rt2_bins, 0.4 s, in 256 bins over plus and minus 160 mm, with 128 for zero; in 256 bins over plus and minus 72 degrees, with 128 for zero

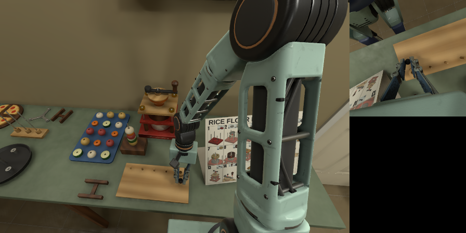R 272 135 59, -25 2 -97, 9 100 0, 17. Base. Head 4 46. Camera 0 141 707, 69 5 -72, 7 -100 0

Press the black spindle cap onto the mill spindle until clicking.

0 129 128 135 128 128 128 241 128 128 128 128 128
